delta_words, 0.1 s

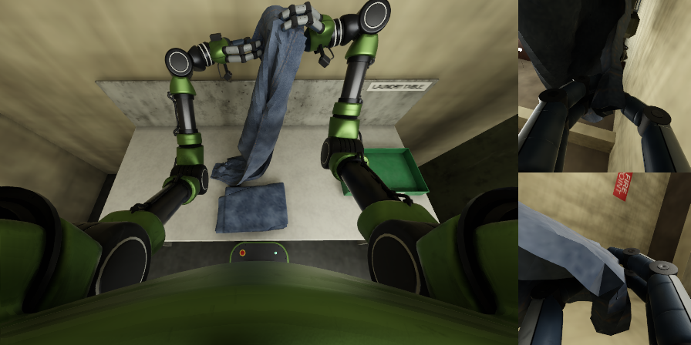R 55 205 480, -85 -34 -39, 48 -81 -33, 0, tips 0 -6 141, 12 9 145, -12 10 145. L -5 283 550, 97 -18 -14, 16 9 98, 0, tips 0 7 146, 12 -7 148, -12 -8 148. Base. Head 0 63. Camera 984, 0 89 45, 100 0 0

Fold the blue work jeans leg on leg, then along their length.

R down 1 tipaway 0 open 1t500514493i500486492m500486493 L left 3 up 7 near 1 tipaway 0t500472483i500524488m500524488 B500500500
